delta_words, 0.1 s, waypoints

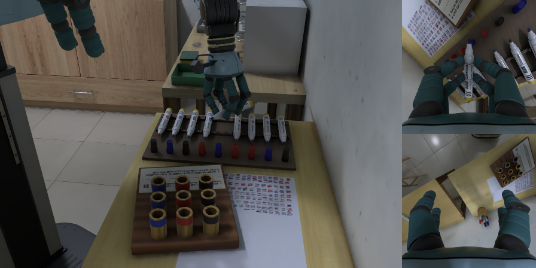R -151 103 293, 0 100 0, 55 0 84, 112, tips 19 -66 131, 19 66 131, -19 66 131, -19 -66 131. L 60 384 748, 11 97 -21, -69 23 69, 11, tips 19 13 131, 19 -14 130, -19 -14 131, -19 13 131. Base. Camera 1241, 0 51 86, 100 0 0

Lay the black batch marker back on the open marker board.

R left 1 L left 3 down 14 away 40 tipaway 6 ccw 23 tipleft 7 close 11t500491497i500515494m500515493r500485494 B500500500
